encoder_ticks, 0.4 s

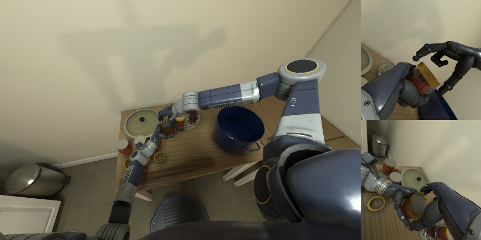R joints 35 96 -110 104 64 -39 45, 480 -43 233, 0 0 -100, 77 64 0, 90, tips 15 -6 124, 24 99 125, 6 99 126, -10 40 66, -21 39 60. L joints -11 4 -4 69 121 -45 -36, 479 -69 191, 0 -100 10, -99 -1 -12, 43, tips 15 -15 124, 21 -78 125, 4 -68 125, -13 -68 121, -28 -78 109. Torso joints 688. Base. Camera 107 -18 742, 60 -14 -79, -23 -97 0
2445,3140,801,3237,2773,1602,2563,90,15,-6,124,24,99,125,6,99,126,-10,40,66,-21,39,60,1917,2097,2007,2837,3429,1534,1638,43,15,-15,124,21,-78,125,4,-68,125,-13,-68,121,-28,-78,109,688,0,0,2048

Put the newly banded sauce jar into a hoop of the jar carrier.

2445,3141,801,3238,2772,1602,2564,84,15,-1,124,24,95,125,6,96,126,-10,40,65,-21,39,60,1918,2096,2006,2842,3422,1537,1642,28,17,-34,122,21,-63,123,4,-66,124,-13,-66,120,-27,-77,109,688,0,0,2048
